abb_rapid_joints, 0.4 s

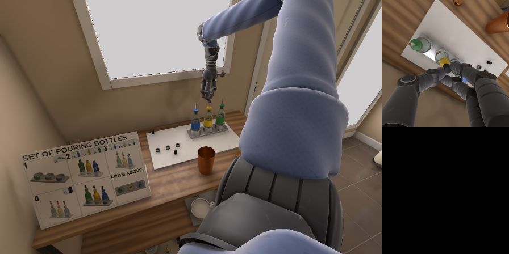R joints -10 121 -20 83 -67 41 1, 502 -895 256, -7 13 -99, 9 99 12, 0, tips 0 -10 176, 15 18 179, -15 1 174. Torso joints 753. Base. Head -57 36. Camera 101 -84 704, 44 -67 -59, -84 -54 0
MoveAbsJ [-10.4,121.2,-19.8,83.2,-67.4,41.0,0.6], vmax, fine, tool0;
g_MoveTo 0.0;
Set_thumb [0.0,-10.2,175.5];
Set_index [15.2,17.6,178.8];
Set_middle [-15.2,1.1,174.0];
Set_torso [752.6];
Set_base [0.0,0.0,0.0];
Set_head [-57.0,36.1];

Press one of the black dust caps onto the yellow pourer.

MoveAbsJ [-10.7,120.5,-19.7,83.4,-67.0,40.2,1.0], vmax, fine, tool0;
Set_thumb [0.0,6.1,168.0];
Set_index [15.2,-7.3,167.9];
Set_middle [-15.2,-6.2,170.0];
Set_base [0.0,0.1,0.0];
Set_head [-56.8,36.0];
